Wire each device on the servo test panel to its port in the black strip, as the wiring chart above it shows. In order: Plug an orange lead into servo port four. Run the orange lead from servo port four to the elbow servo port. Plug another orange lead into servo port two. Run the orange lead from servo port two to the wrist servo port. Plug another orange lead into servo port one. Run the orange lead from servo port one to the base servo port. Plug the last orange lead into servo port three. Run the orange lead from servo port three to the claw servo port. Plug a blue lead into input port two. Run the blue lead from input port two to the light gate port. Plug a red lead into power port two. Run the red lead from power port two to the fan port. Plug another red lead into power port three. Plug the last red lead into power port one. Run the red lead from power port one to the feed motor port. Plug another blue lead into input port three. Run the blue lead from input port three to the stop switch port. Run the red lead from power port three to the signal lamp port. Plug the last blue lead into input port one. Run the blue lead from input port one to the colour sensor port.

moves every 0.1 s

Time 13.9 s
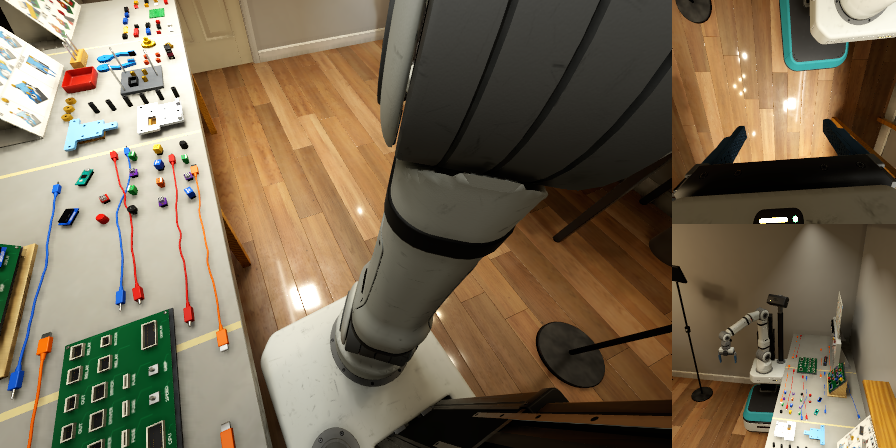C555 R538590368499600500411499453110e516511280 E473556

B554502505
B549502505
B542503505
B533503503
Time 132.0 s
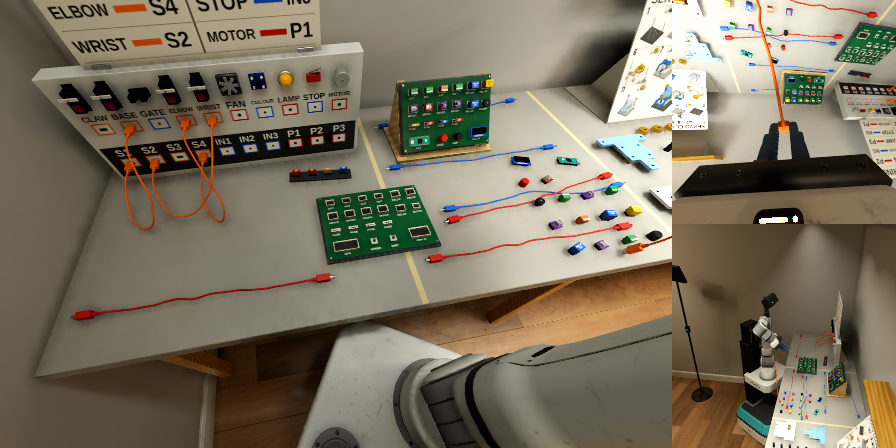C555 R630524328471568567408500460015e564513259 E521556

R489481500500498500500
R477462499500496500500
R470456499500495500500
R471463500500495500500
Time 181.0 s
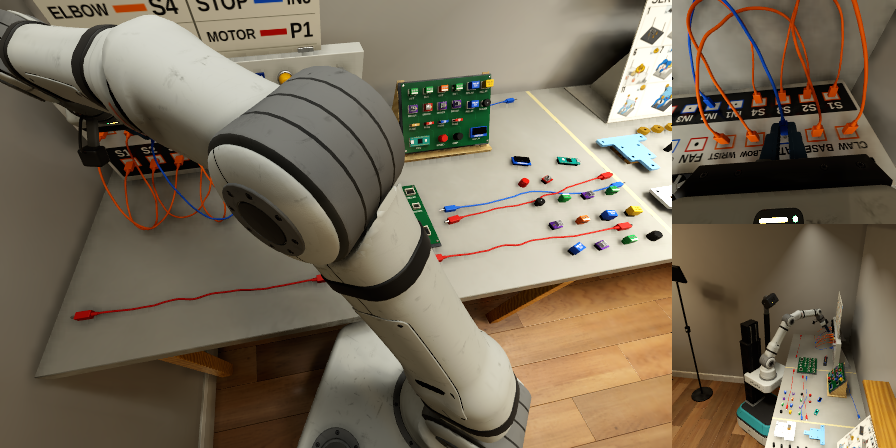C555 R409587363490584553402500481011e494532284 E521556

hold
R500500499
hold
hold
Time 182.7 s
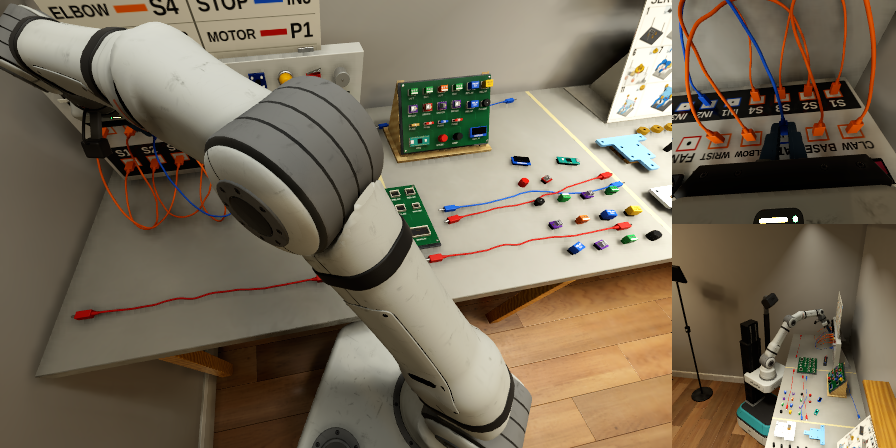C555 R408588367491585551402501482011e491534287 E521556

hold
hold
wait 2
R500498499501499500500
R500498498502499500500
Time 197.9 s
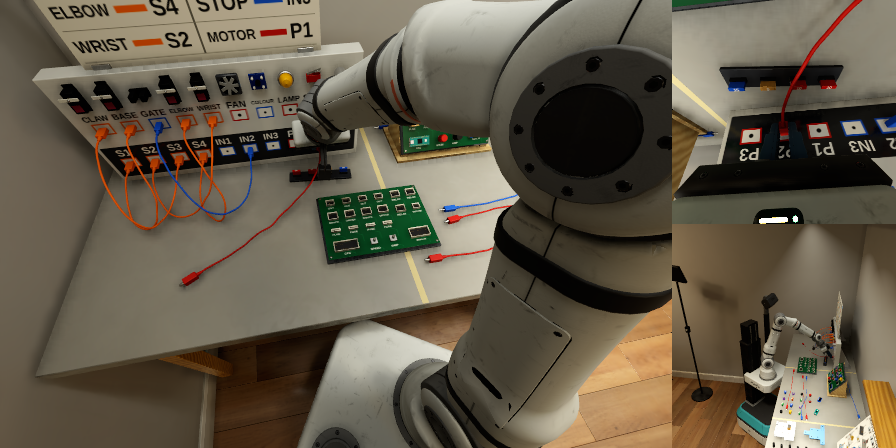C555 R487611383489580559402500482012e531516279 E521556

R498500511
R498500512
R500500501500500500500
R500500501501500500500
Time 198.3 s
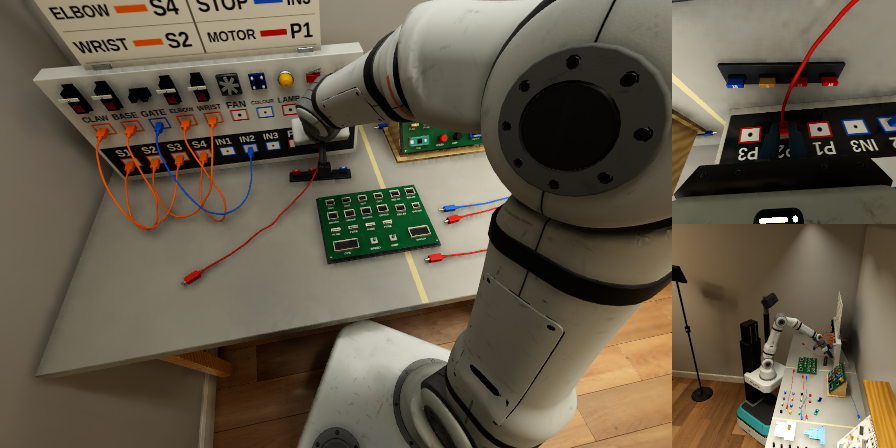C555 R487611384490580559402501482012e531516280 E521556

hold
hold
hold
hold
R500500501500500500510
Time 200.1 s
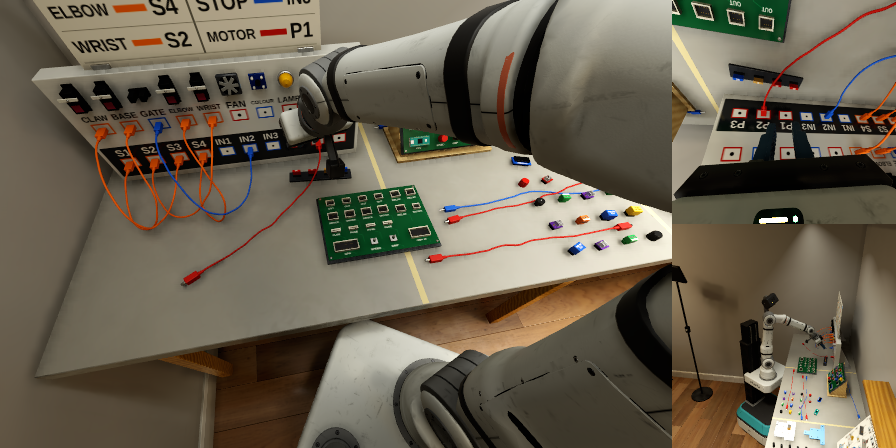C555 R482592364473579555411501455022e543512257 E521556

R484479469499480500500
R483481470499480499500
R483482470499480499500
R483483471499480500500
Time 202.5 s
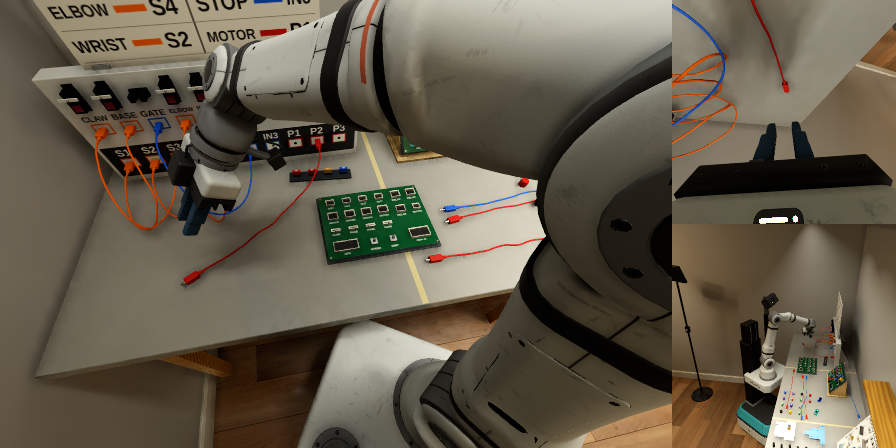C555 R438593310448578466555500416022e530514268 E521556

R490539492500488500500
R494529496500493500500
R499515498
hold
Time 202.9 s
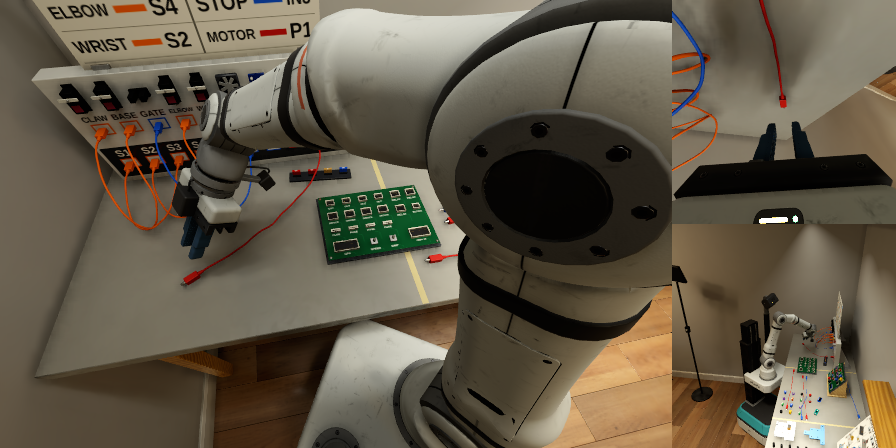C555 R435605308453578460565500424022e522517274 E521556

hold
hold
hold
R494509495
R488519490
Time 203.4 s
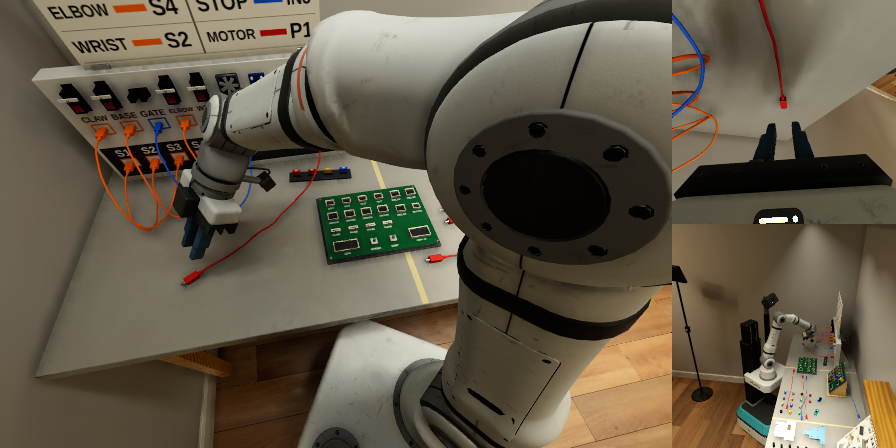C555 R435606308453579460565500424022e522517275 E521556

R485527488
R488528490500499500500
R493528494
R496526497
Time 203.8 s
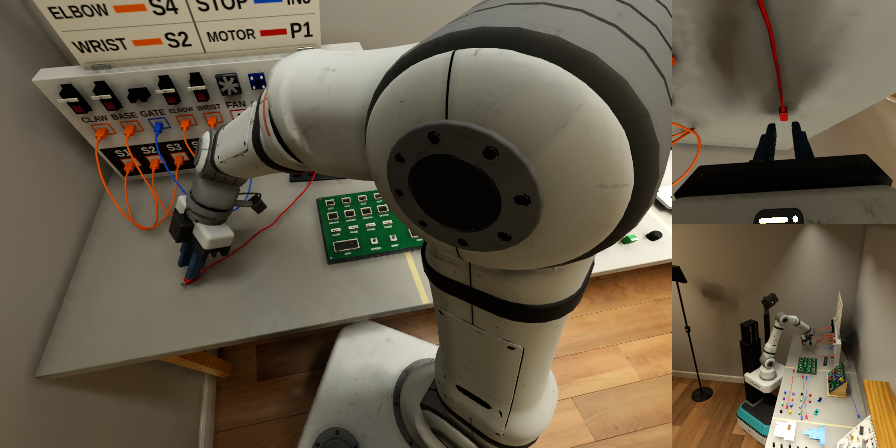C555 R430618303454579459566500425022e516519278 E521556

R499518499
R500510500
R501505501
hold
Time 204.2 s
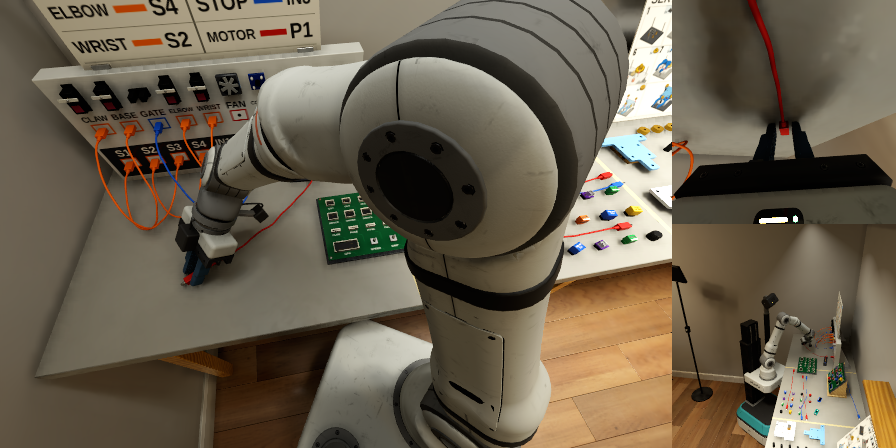C555 R430623303453578459566500425022e514521280 E521556

hold
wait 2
R500502500500500500478
hold
hold
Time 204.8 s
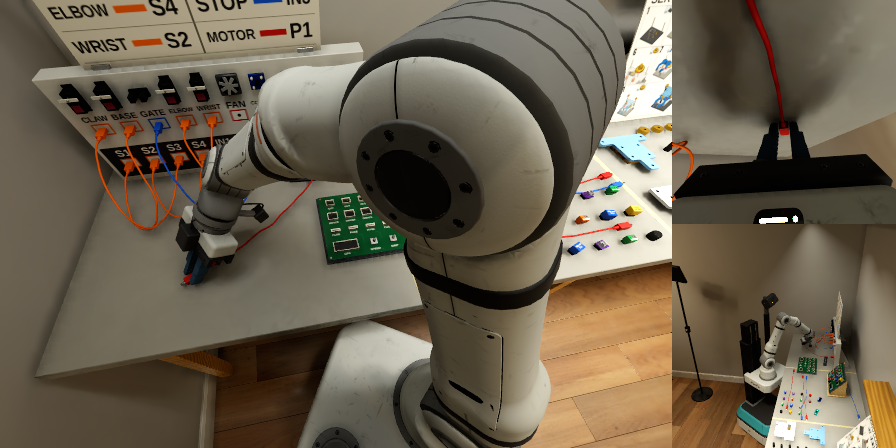C555 R430623303453578459566500424013e513521280 E521556

hold
hold
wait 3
R501489503501501499500
R502475505501504499500
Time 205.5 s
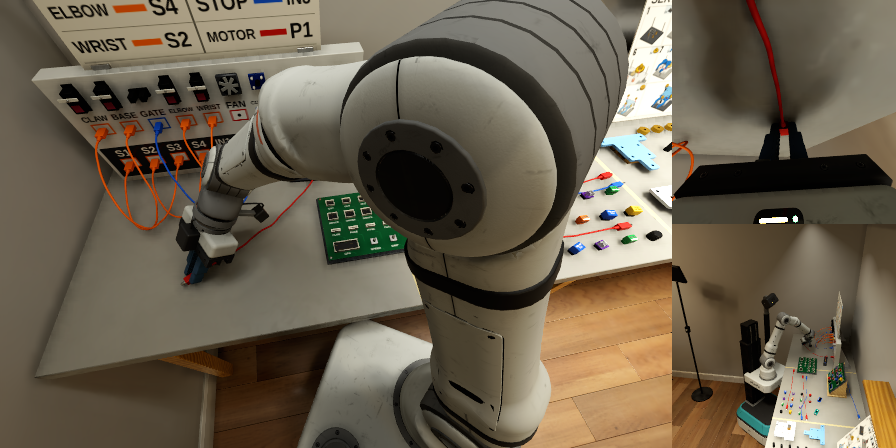C555 R430622303453579459565500424012e514520279 E521556

R504460509500509500500
R505455512500514501500
R505459515500518500500
R504467515500520500500
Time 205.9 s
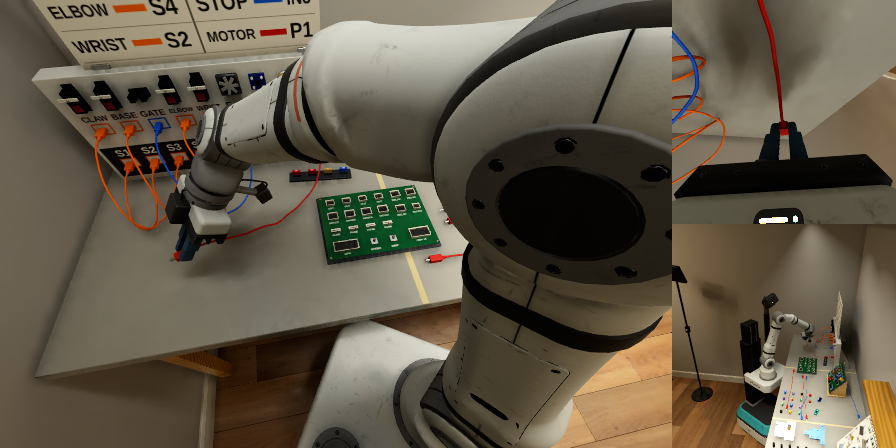C555 R432605308447579469551500414012e524516272 E521556

R502475514500520500500
R502479513500520500500
R502482513500520500500
R503484513500520500500
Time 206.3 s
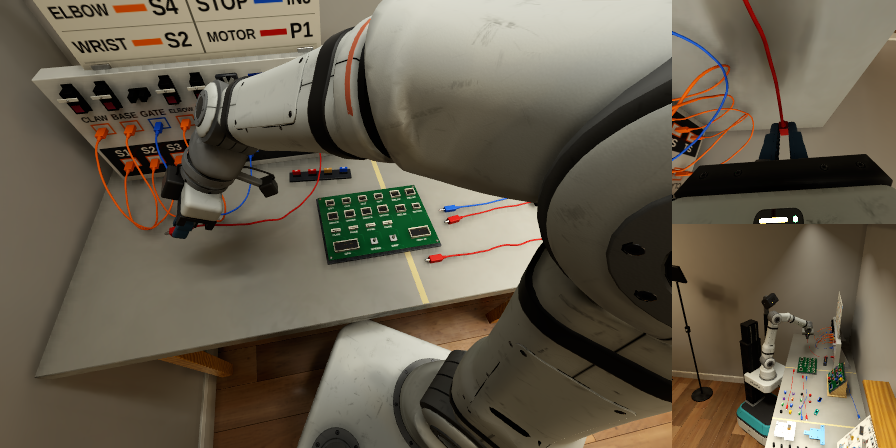C555 R433596314440579485524500403012e531513265 E521556

R503486513500520500500
R503486513500520500500
R504486514501520500500
R505487514501521500500
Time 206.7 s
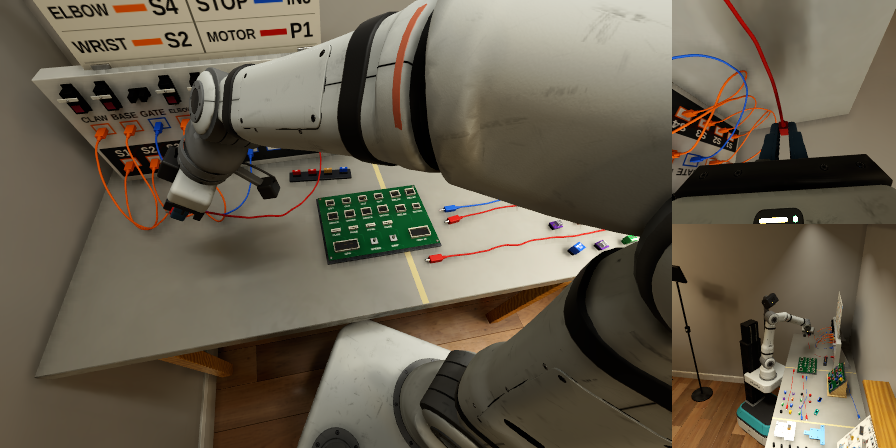C555 R434591319439579503496500400012e536512261 E521556

R505487513500521500500
R506488513500520500500
R507488514500520500500
R509489514500520500500
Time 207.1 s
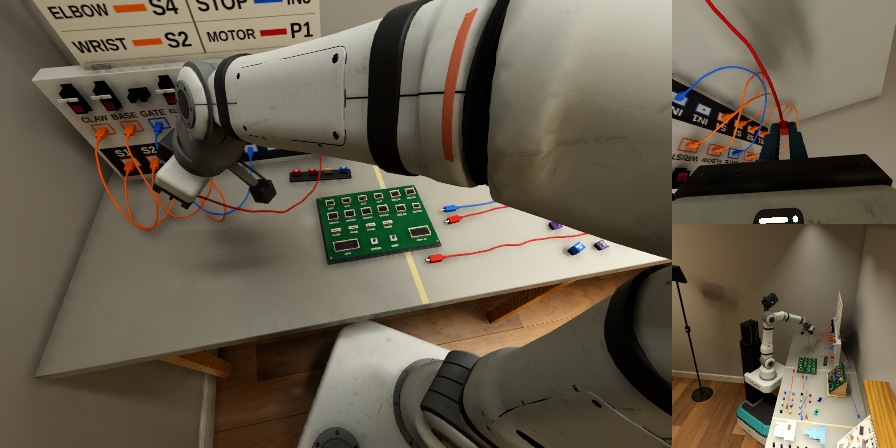C555 R436586324441579518471500404012e540512257 E521556

R509490514500520501500
R511491514500521501500
R512493516500521500500
R511494519500521500500
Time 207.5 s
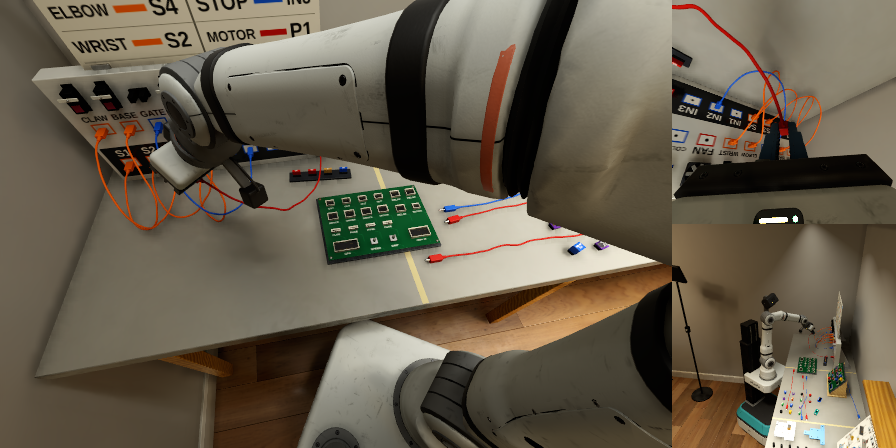C555 R441582331450579536442500419012e542512255 E521556

R510496522500520500500
R510497524500520501500
R510500527500521500500
R509502530500521500500
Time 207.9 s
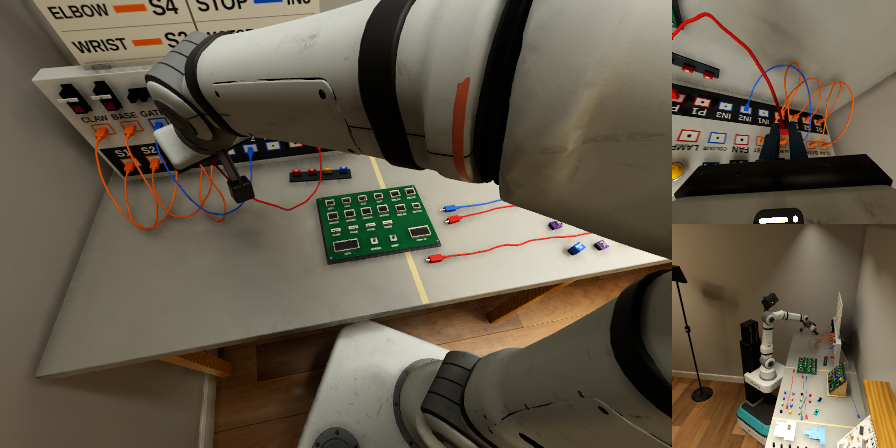C555 R445581341462579549421500439012e539512257 E521556

R507504534500521500500
R507505538501520501500
R507507542501520500500
R506508544501520500500
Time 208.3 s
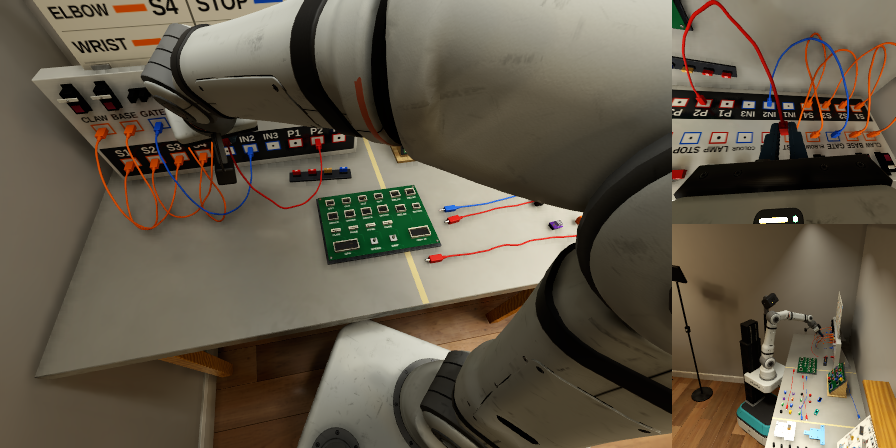C555 R448583356477578558407500463012e530513265 E521556

R503510541501516500500
R501509535501511500500
R500507526501506500500
R499505517500503500500
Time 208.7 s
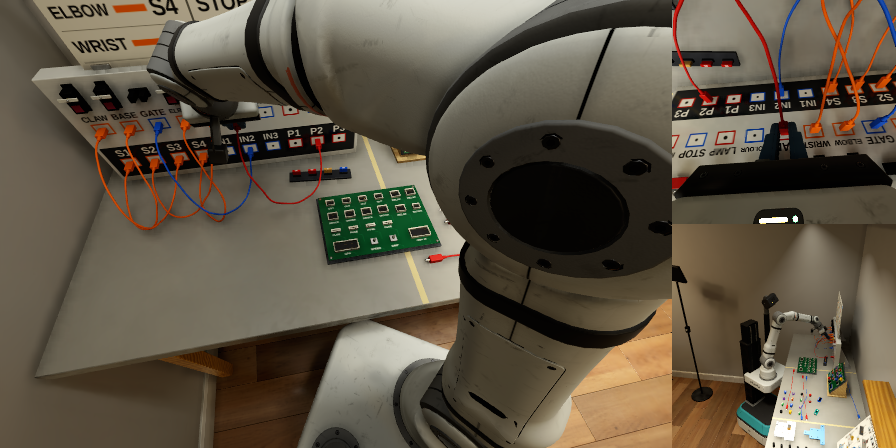C555 R449586370487578561402500480012e522517274 E521556

R499503508
hold
hold
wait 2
R500500500
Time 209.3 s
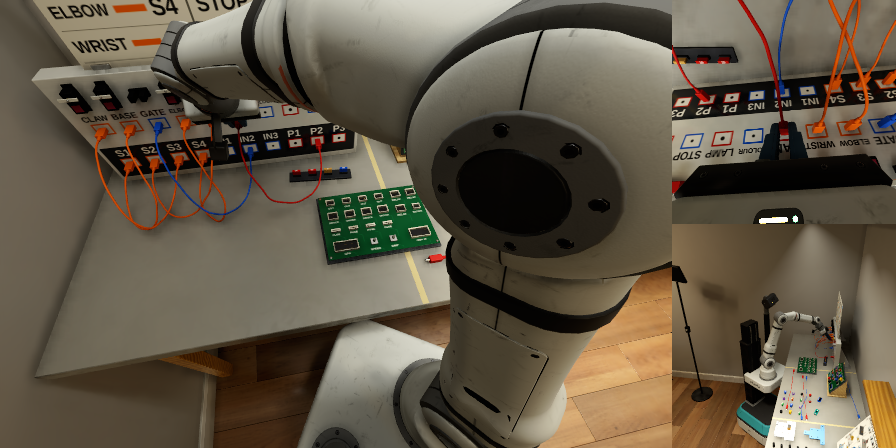C555 R448588373488578561402500481012e521517275 E521556

R500500502
R500501504499501499500
R499502505
R499503505
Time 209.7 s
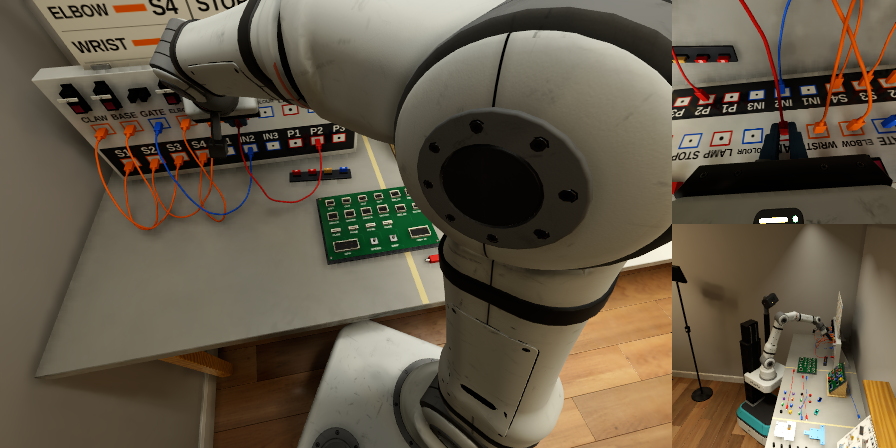C555 R448588374489579561402501482012e520518277 E521556

R499502505
R499500506
R499500506
R498500507
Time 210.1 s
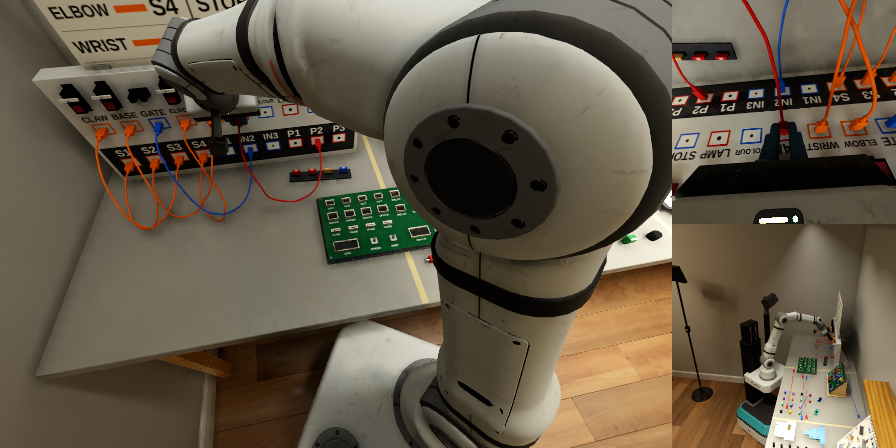C555 R448589376490579560402501482012e519519278 E521556

R498500508
R498500509
R498500511
R498500511
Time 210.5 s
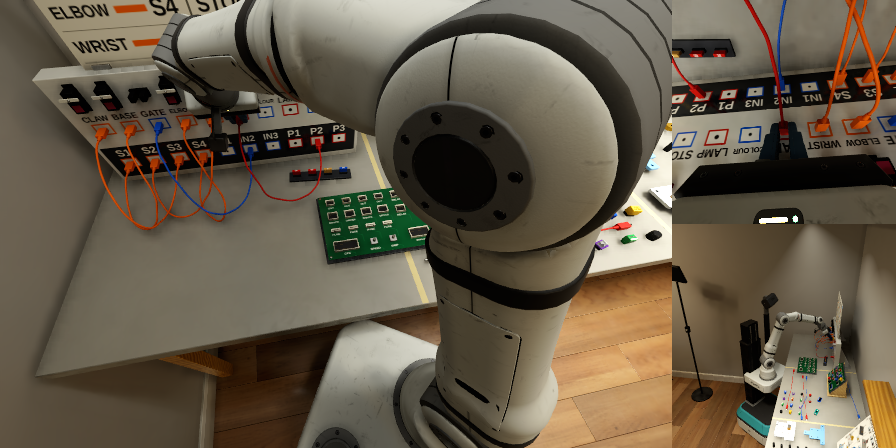C555 R447589378490579560402501482012e518519280 E521556

R500500501500500500500
R500500501501500500500
hold
hold
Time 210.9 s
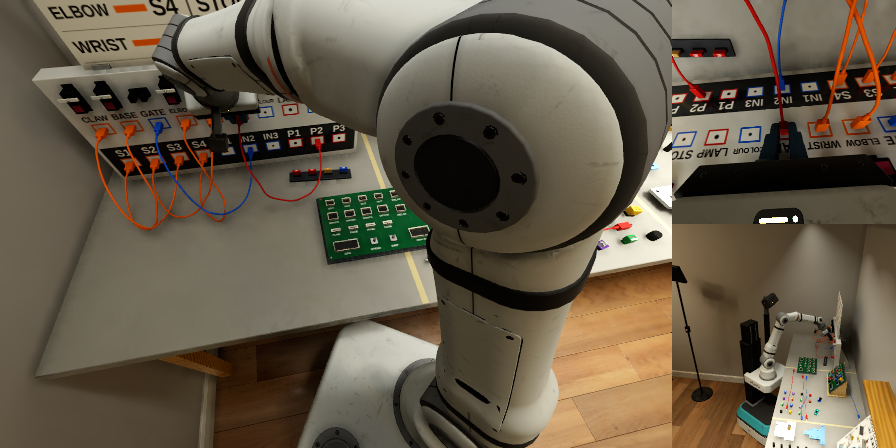C555 R447589377490579560402501482012e518519279 E521556

hold
hold
R500500500
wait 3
R500500500500500500510
hold
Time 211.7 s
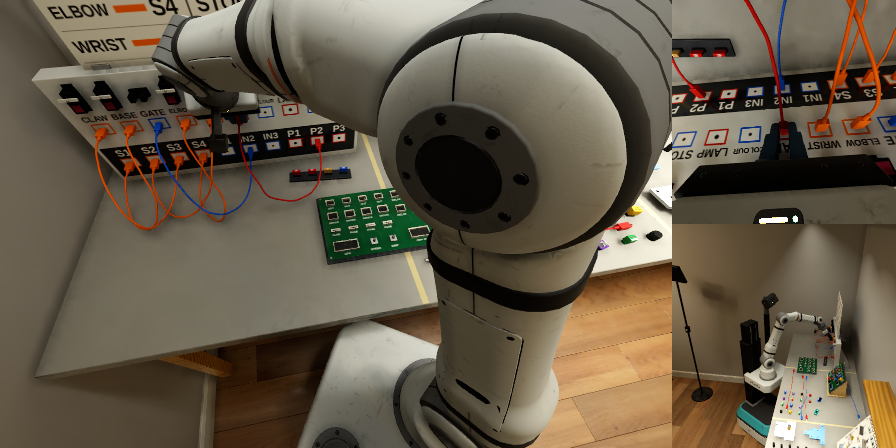C555 R447589377490579560402501482012e518519279 E521556

hold
hold
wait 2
R502490493501499500500
R505482483501498500500
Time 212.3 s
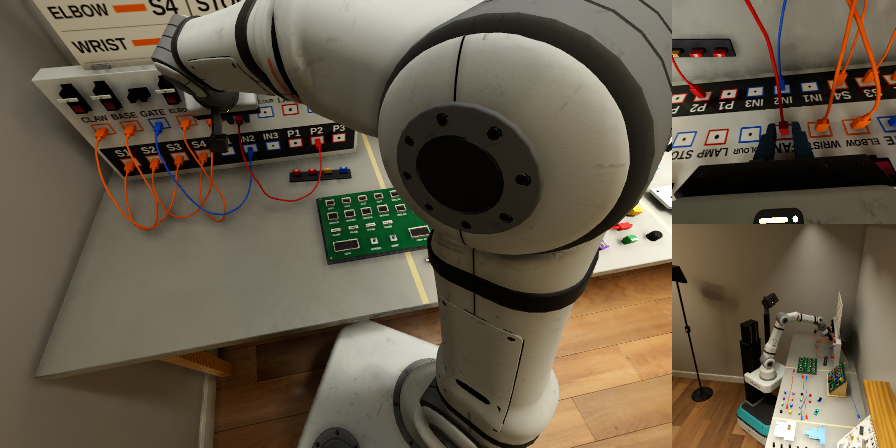C555 R447589377490579560402501482022e519519278 E521556

R516484470499494500500
R526496462496490500500
R534507459495486499500
R536515459495484498500
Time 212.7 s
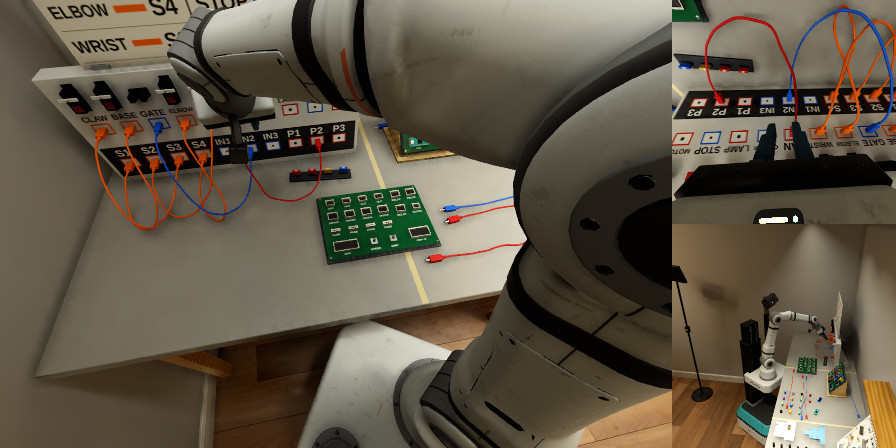C555 R457585362482581556405500469022e531513266 E521556

R537521462495484497500
R538523463494484497500
R537524464494483497500
R537525465495483497500
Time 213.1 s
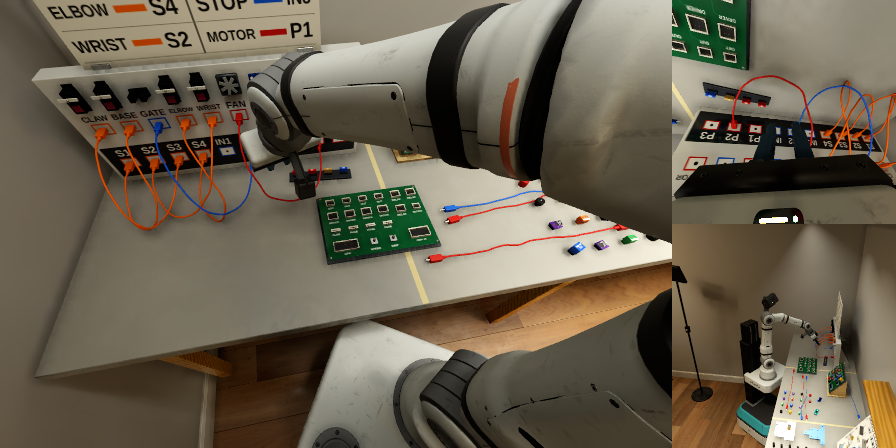C555 R472594347473585545415500448022e544511254 E521556

R537526466495483496500
R538526466495483496500
R540525467496482496500
R542523468496482496500
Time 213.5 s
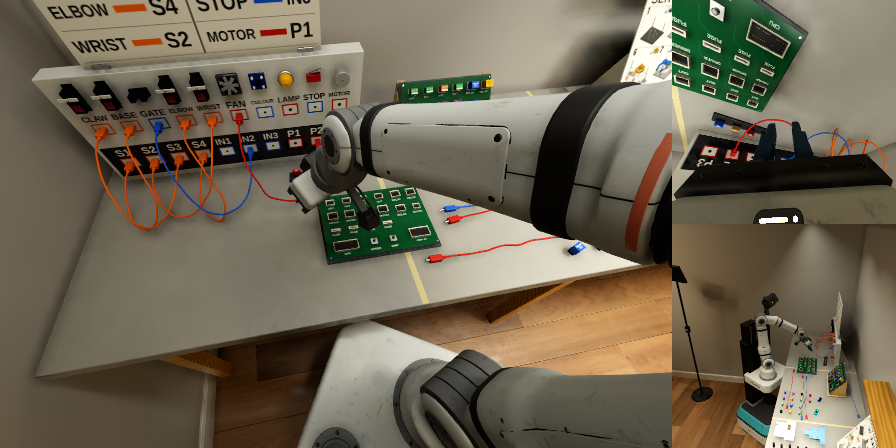C555 R488604333467589532430500429022e551512243 E521556

R543519470497481496500
R544516473497480496500
R546510477498480496500
R547504482499480496500
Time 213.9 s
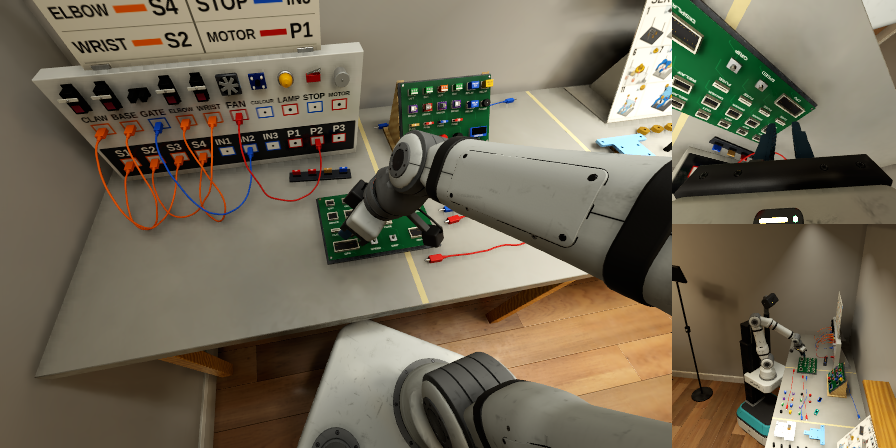C555 R503611323464591521449500414022e552514232 E521556

R548495489499480498500
R549486496500481499500
R547476506500482501500
R545470512500483502500
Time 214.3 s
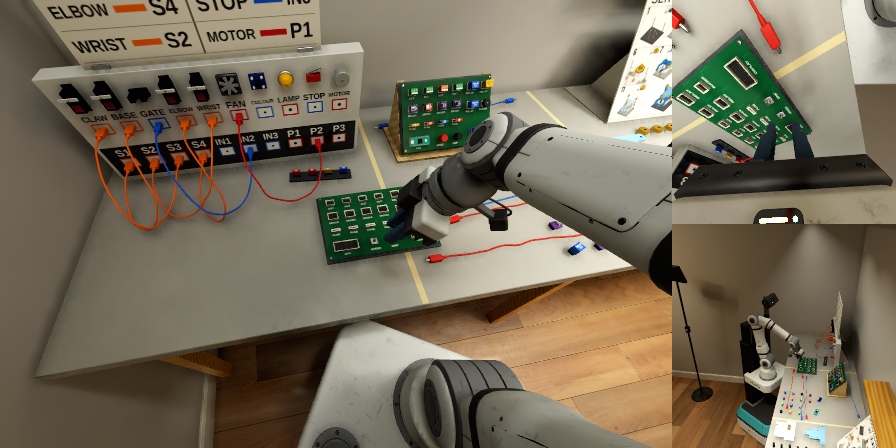C555 R523607319460591511473500404022e544514229 E521556

R544469518500484503500
R545471520500484504500
R547477522500484506500
R549485523499483507500
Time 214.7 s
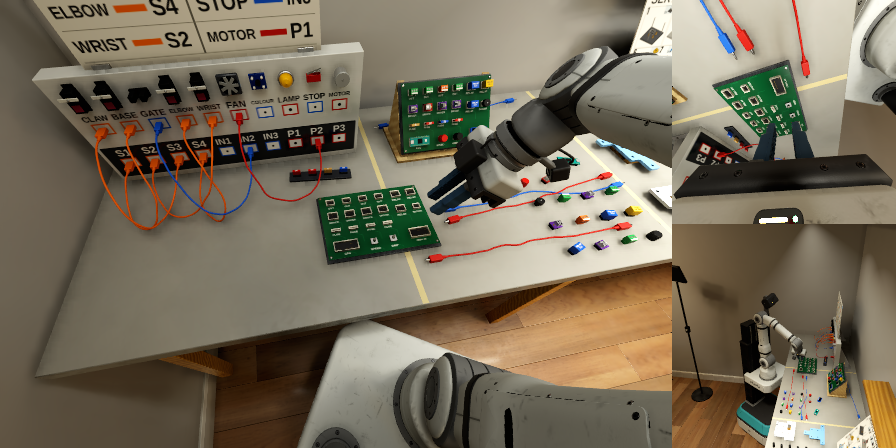C555 R542594327451587501499500400022e542512244 E521556

R549497524499484507500
R549507524498485507500
R546519523498486508500
R541527521498488507500
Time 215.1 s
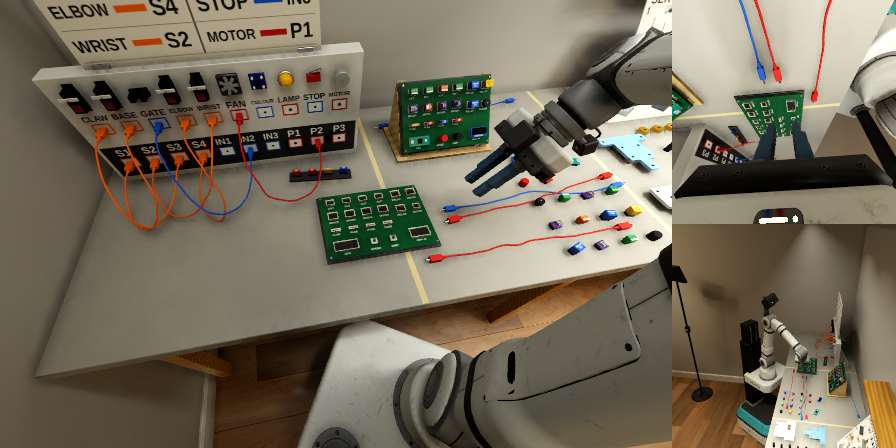C555 R562596336443581488520500402022e554513268 E521556

R528529514498492505500
R516524507499495502500
R506514502
R502505501
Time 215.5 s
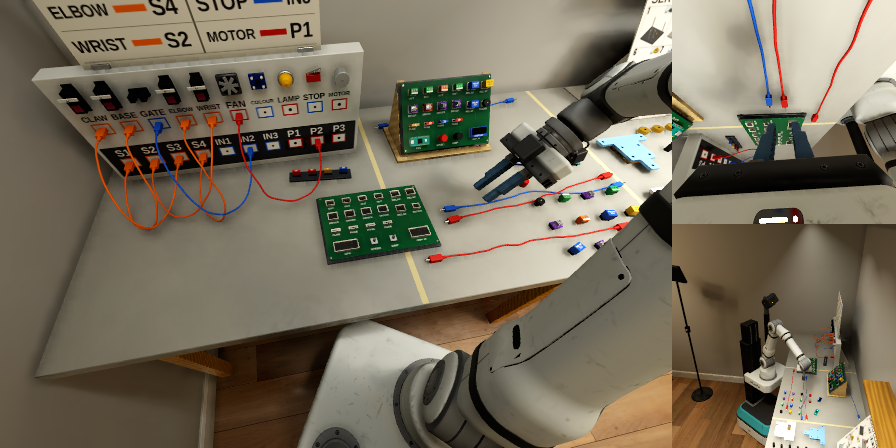C555 R570605340440578482528500404022e562517280 E521556

hold
hold
hold
R492509497500499500500
R484519494500498499500
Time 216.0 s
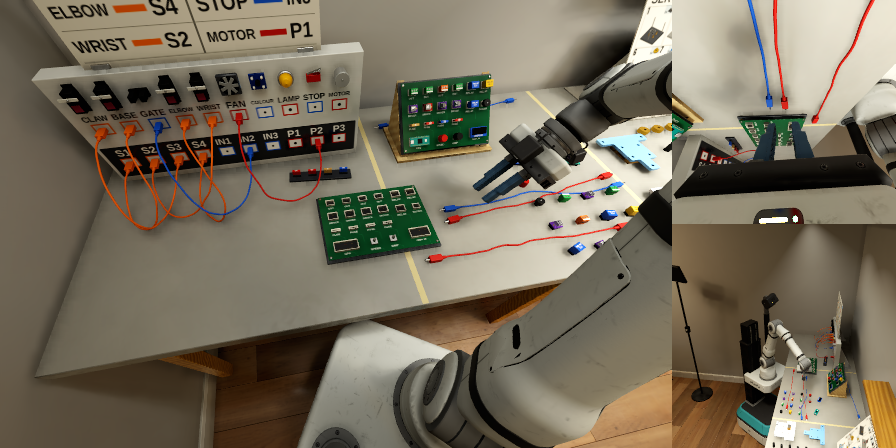C555 R569606340440578482529500404022e562517280 E521556

R481526493
R483528494500499499500
R489529496
R495526498
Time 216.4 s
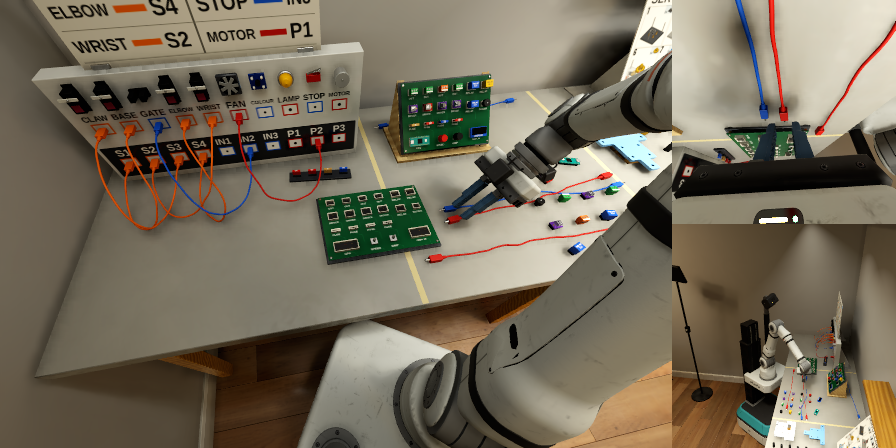C555 R562618338441579481530499405022e561517282 E521556

R499519500
R500512500
hold
hold
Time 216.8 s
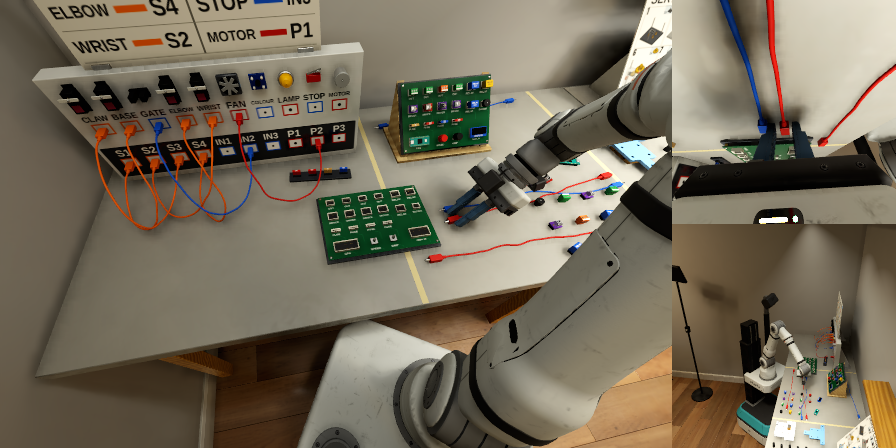C555 R562623338441578481530500405022e563518285 E521556

hold
R500503500500499499500
hold
hold
R500503500500500500478
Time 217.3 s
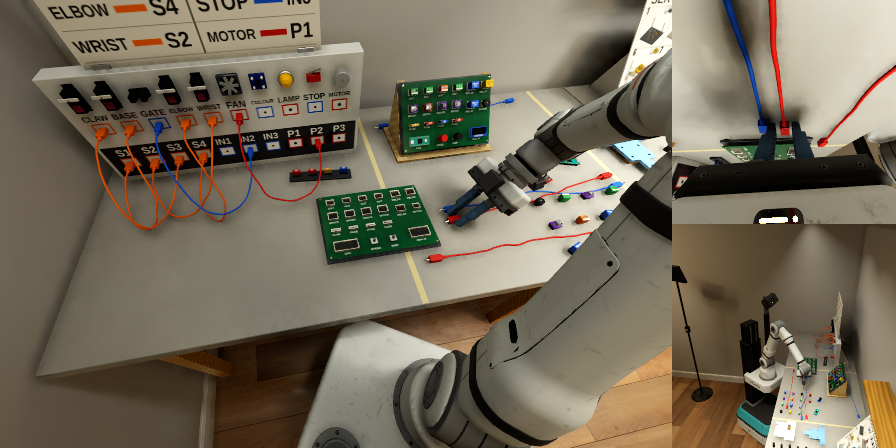C555 R562623338441579481531500405022e562518285 E521556

hold
hold
hold
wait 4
R502490501500501499500
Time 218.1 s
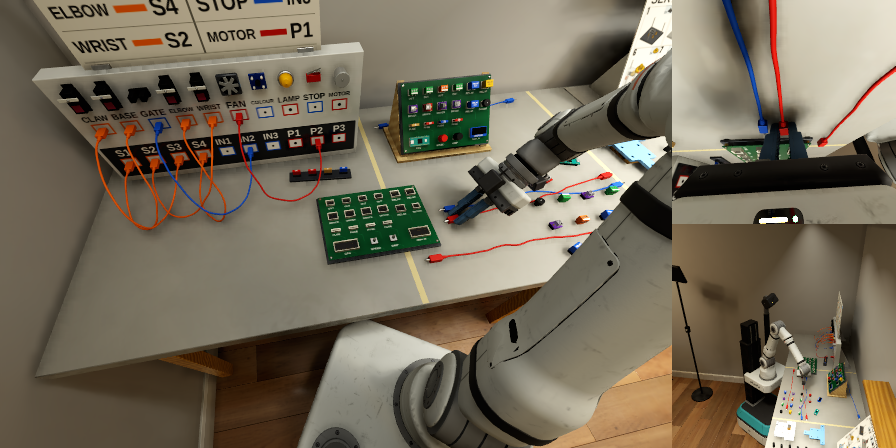C555 R562623338441578481531500405012e563518285 E521556

R504475503500503500500
R508458506500505501500
R512449510499506502500
R516445513499508503500
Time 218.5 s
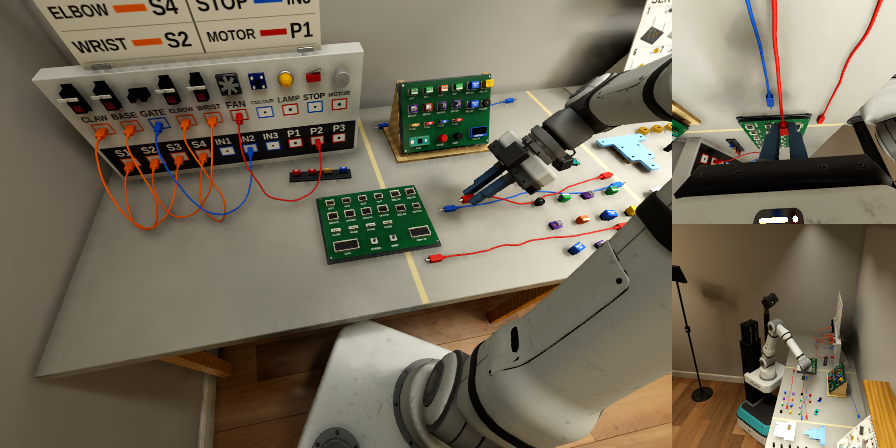C555 R566606341439578485524500403012e561516279 E521556

R517444514499509503500
R518445514499510503500
R519446515499510503500
R521447516499511504500
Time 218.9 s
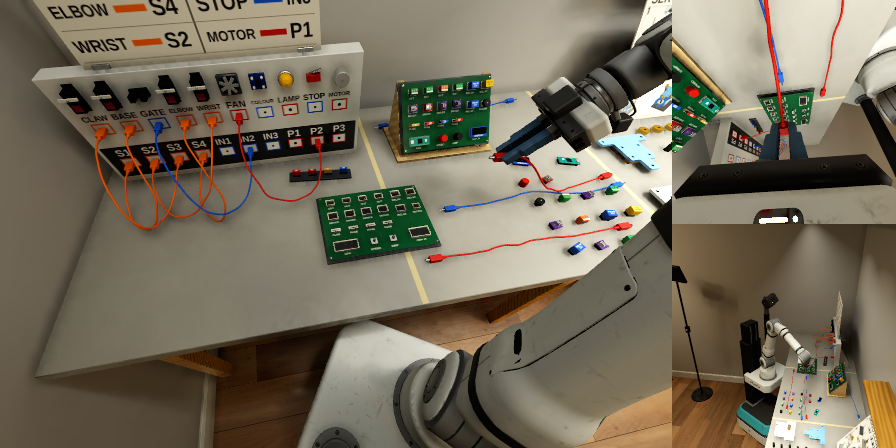C555 R573583347435575493510499401012e561516276 E521556

R523448516499512505500
R525449517500514505500
R528451518501515506500
R532455518501516507500
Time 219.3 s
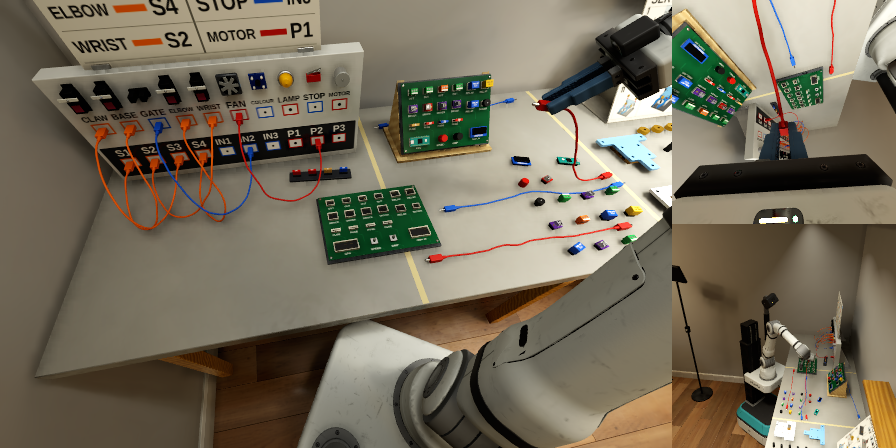C555 R584563354429571506491500400012e566517278 E521556

R536459518501518508500
R538463518502519508500
R538467517502519508500
R539473517503519508500
